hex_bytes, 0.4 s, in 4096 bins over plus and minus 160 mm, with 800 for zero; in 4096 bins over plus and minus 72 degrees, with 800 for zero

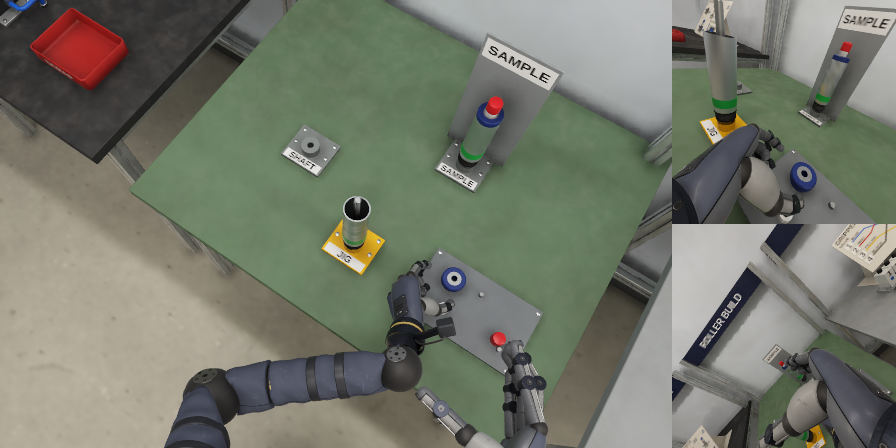R 148 595 45, -43 10 90, 90 13 42, 96, tips 15 -12 123, 21 106 124, 4 106 125, -13 107 122, -28 104 102. L 193 989 240, 67 65 35, 46 0 -89, 46, tips 15 -6 124, 15 -89 126, 6 -44 74, -10 -41 66, -22 -39 60. Camera 1052, 0 94 34, 100 0 0

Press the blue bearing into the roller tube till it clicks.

8008037FD8008008000008008008008008008008008008008008008008008008007FE7F1A0D80080080086C800800800800800800800800800800800800800800800
